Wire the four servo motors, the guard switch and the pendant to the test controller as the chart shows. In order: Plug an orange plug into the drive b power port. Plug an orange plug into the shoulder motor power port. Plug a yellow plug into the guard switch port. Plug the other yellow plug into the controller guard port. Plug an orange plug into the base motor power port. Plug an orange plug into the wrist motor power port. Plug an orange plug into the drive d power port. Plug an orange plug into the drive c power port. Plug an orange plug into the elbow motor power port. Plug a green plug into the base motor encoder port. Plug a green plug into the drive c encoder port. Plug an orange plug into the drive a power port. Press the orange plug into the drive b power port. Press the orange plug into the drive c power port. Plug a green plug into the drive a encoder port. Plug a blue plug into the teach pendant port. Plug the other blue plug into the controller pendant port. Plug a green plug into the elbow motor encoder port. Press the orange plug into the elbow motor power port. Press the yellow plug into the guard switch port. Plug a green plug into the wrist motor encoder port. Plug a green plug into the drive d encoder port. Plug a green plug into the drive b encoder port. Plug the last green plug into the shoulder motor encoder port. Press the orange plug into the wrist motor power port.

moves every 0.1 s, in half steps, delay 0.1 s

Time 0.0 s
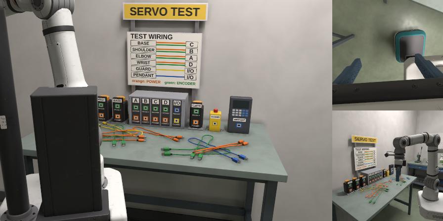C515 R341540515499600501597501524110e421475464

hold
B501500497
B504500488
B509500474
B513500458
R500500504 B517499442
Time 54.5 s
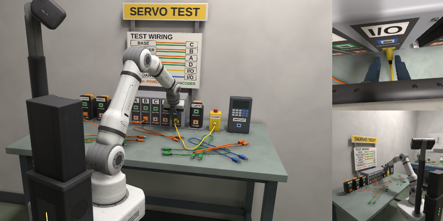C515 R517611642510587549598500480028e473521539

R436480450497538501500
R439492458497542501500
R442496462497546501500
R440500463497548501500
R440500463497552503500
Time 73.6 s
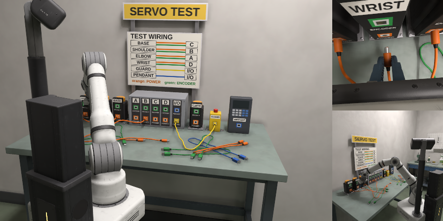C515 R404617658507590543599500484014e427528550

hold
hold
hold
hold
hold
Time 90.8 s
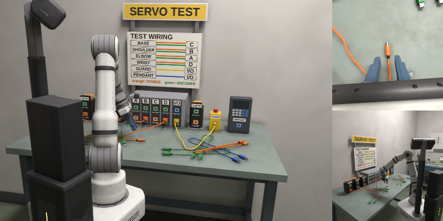C515 R469616594545589498498499400028e446510522

R520544499
R515538500
R511532500
R507526499
R503520499
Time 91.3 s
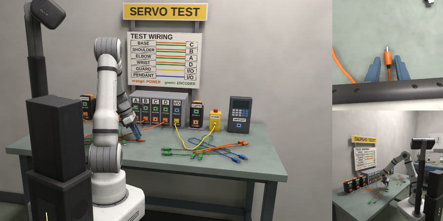C515 R474626594545589498498499400028e447513528

R500512500
R500506500
hold
hold
hold
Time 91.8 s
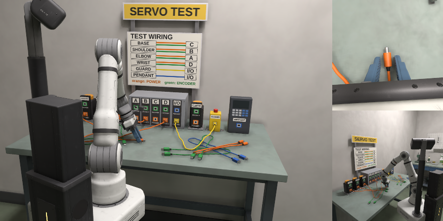C515 R474629594545589499498500400028e447513529

R500500500500502500472
hold
hold
hold
hold
hold
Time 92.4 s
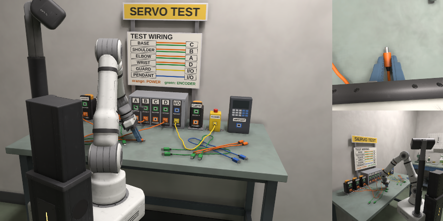C515 R474629594545589498497500400014e447513530

R498492495
R495480485502502501500
R492472467502508501500
R487474445500516500500
R485480429498524499500
R482484422498532499500
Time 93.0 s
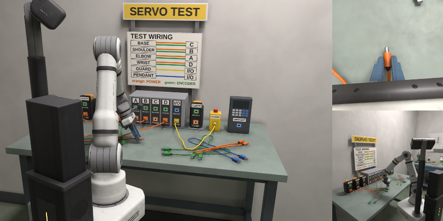C515 R472624587545589497491500400014e447511522

R481486419499540502500
R479488418499542502500
R478488420500542500500
R478486420500540500500
R481486423499534502500
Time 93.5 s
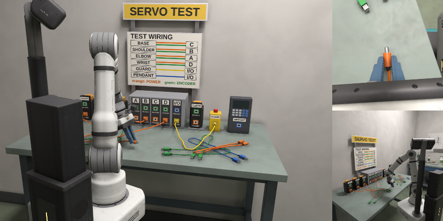C515 R467621566541589482459501409014e447507510

R483488429497526501500
R485490442498516499500
R488492454498508499500
R492494471
R497498486
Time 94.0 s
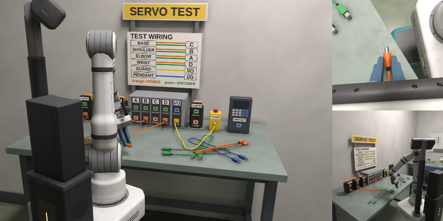C515 R462618549537589474442500419014e448506497

hold
hold
hold
hold
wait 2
R516494513500498500500
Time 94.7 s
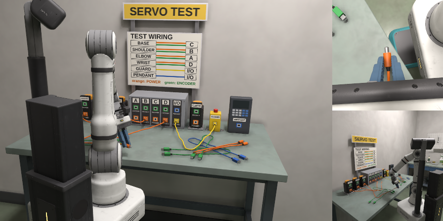C515 R462618547536589473442500419014e448506496

R531488530500494500500
R545478548500480500500
R553468562500466500500
R556458574502452501500
R556456585503442499500
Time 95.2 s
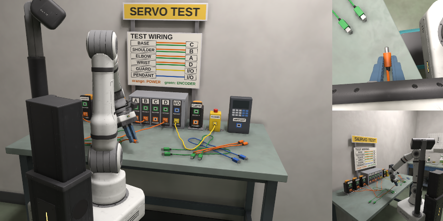C515 R471614557539589478453499412014e448506498

R551458592501434498500
R547464597501428498500
R541470601501424498500
R534476602503422499500
R527484604503420499500
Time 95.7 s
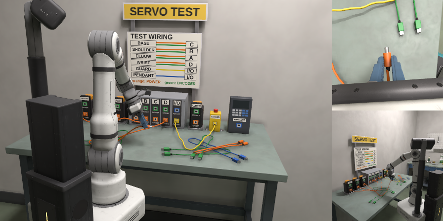C515 R485604584544589506516499401014e449506502

R525490605503420499500
R519498607501422498500
R512506608500422500500
R507516606502426501500
R506524604502432501500
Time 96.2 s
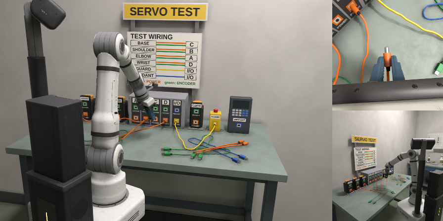C515 R489603613530589533575499434014e453508514

R500534601502438501500
R497544598502442501500
R494548584503452499500
R496546569503464499500
R494538552502478501500
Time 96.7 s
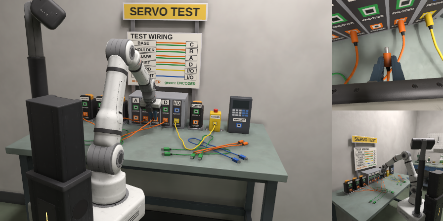C515 R488612636512589543597499475014e459514531

R498530538
R499516519
R499506508
hold
R500500500500498500500
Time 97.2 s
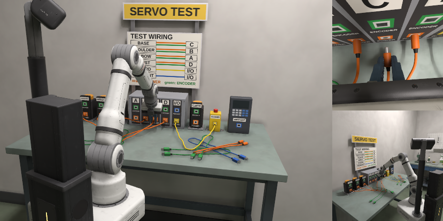C515 R488618644507589545599500484014e461519540

hold
hold
hold
R501500507
R502500516
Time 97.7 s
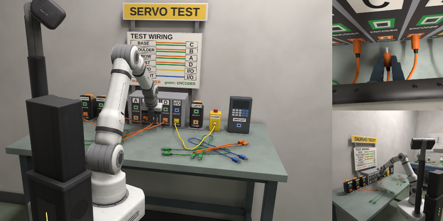C515 R488618644507589545599500485014e462519540

R503500519
R502498516
R502498512
R502498512
R502500516
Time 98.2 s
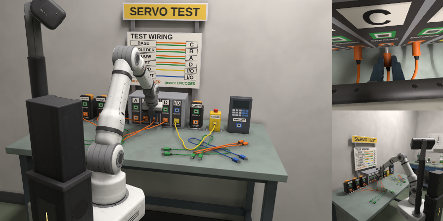C515 R488618648507589545599500485014e462521543

R503500519
R504500521
R504498523
R503498519
hold
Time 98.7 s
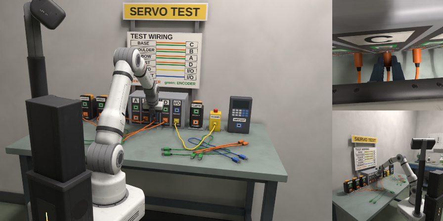C515 R489618651507590544599500485014e463523545

R501498503
R499498497
hold
hold
R499498497500500500515
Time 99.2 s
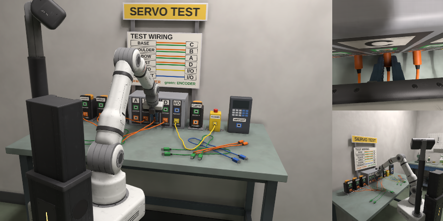C515 R489618652507589545599500485014e463522545

R499498497500500500514
hold
hold
R501498496
R504482489
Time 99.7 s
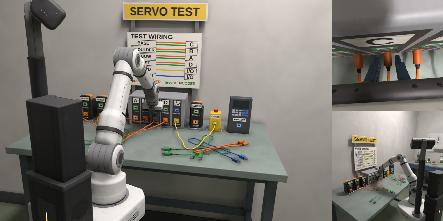C515 R489618652507589545599500485028e462522545

R513464477
R536452463500504500500
R563450450500510500500
R588456443500514500500
R600464439500518500500
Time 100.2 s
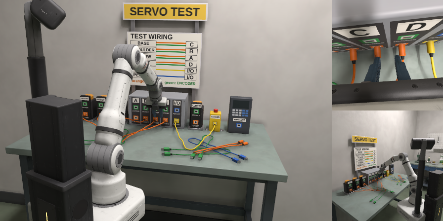C515 R498608643509589545598500480028e465517535

R609474438498522499500
R613480440498524499500
R612486442500526500500
R612492442500526500500
R614496442498528499500
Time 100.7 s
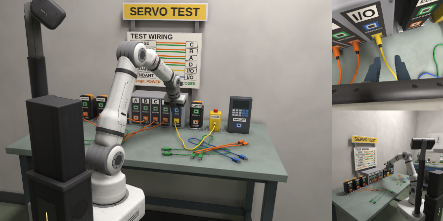C515 R524603629516589542593500463028e470515529

R616500443498530499500
R616504443500530500500
R614508442500530500500
R613510444498528499500
R613514444498528499500
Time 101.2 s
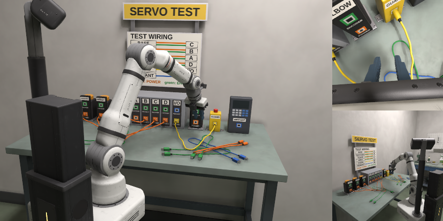C515 R554603614526589537581501441028e480517527

R614518447501526498500
R613522449501526498500
R610530452498524499500
R604536456498520499500
R591542461501516498500
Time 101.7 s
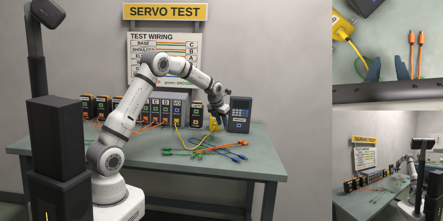C515 R586609599534590528564500423028e497527528

R576544472501512498500
R552542484500508500500
R533536494
R514520497
hold
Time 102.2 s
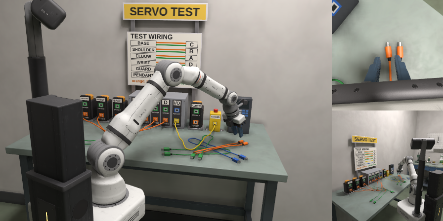C515 R601619594536590526558500418028e506534530

hold
R499500502
hold
R503510503500500500494
R511524511500498500500
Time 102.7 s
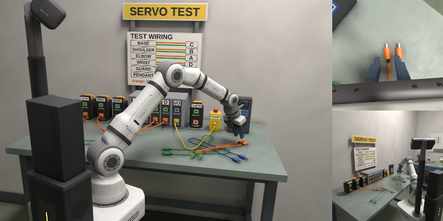C515 R602620594536590526558500418028e507534530

R514536514500496500500
R513536512
R505526504501498498500
R502518501
R500512500
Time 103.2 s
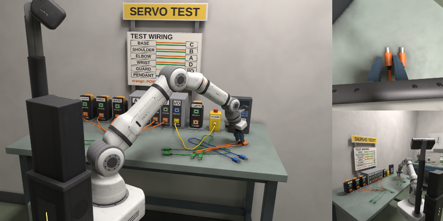C515 R604628596536589527560500420022e510539533

hold
hold
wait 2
R500500500500500500478
hold
hold
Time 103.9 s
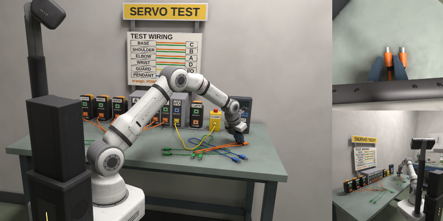C515 R604629596536589527560500420022e510539533

hold
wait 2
R500496500
R500484500
R499468497
R499452497
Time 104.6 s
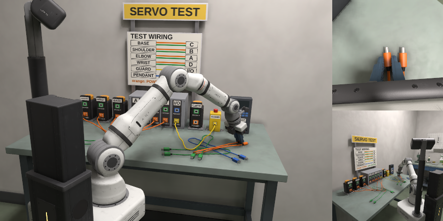C515 R604627597536589527560500420014e510538533

R499442497
R500440500
R500444500
R500458500
R500466500
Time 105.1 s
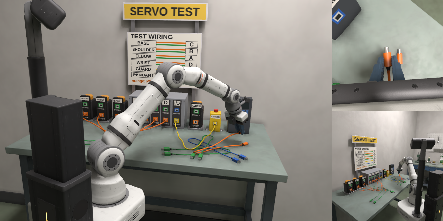C515 R604613596536589527560500420014e507534530

R500482500
hold
R500500500
hold
R497496501
R490482504500498500500
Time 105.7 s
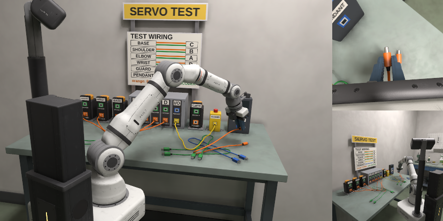C515 R604610596536589527560500420014e506534530

R477464510500494500500
R452446522499486502500
R431442533499480502500
R411452544499470502500
R399466548497464501500
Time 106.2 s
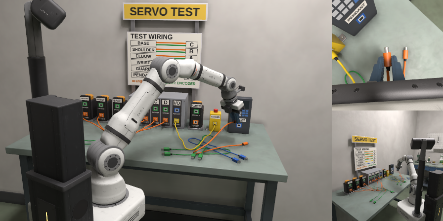C515 R593599602533589530568500427014e497527529

R393484552499460502500
R392498554499458502500
R397516553499456502500
R400532555497456501500
R407550555497458501500
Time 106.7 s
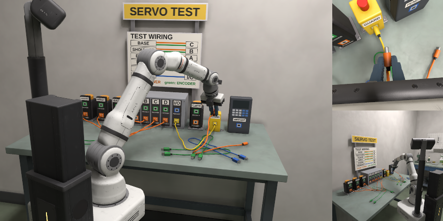C515 R565598616519590539590499456014e487522530

R417560555499462502500
R438564553499470502500
R457564547499478502500
R475552540500488500500
R489538532500494500500
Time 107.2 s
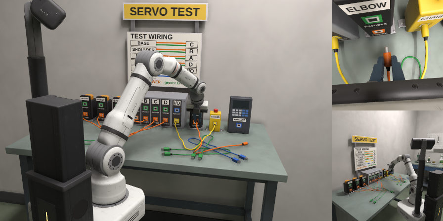C515 R547614629508591541598500482014e487526538

R497520518
hold
R501500498502500501500
hold
hold
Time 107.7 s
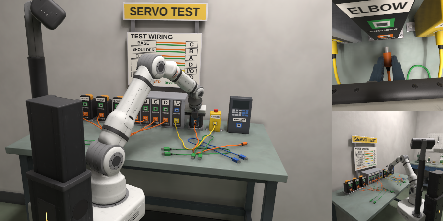C515 R547618633507591541599500484014e488528540

hold
R501498509
R501498518
R503500520
R502500516
